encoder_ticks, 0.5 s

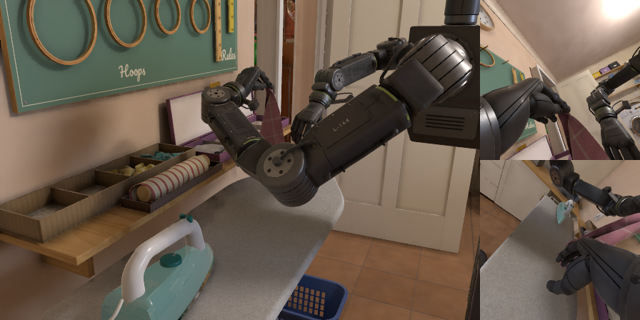R joints 89 57 -104 126 86 -38 -14, 403 -88 1048, 7 5 -100, 18 98 7, 37, tips 12 15 104, 18 64 105, 3 64 105, -11 64 102, -23 66 92. L joints 43 31 -36 91 144 -60 -62, 481 21 1218, -22 -90 -37, -13 40 -91, 0, tips 10 -45 103, 21 -37 104, 4 -47 109, -11 -38 102, -23 -40 92. Torso joints 833. Base. Camera -9 1013 1366, 48 -82 -30, -86 -50 0
3057,2696,865,3481,3030,1620,1891,37,12,15,104,18,64,105,3,64,105,-11,64,102,-23,66,92,2537,2396,1641,3087,3684,1367,1338,0,10,-45,103,21,-37,104,4,-47,109,-11,-38,102,-23,-40,92,833,0,0,2048

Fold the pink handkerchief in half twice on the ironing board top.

3033,2669,870,3567,2774,1657,1941,36,12,14,104,18,65,105,3,64,105,-11,65,102,-23,66,92,2568,2343,1653,3003,3671,1277,1348,0,15,-60,96,16,-29,100,4,-33,102,-11,-38,102,-23,-40,92,833,0,0,2048
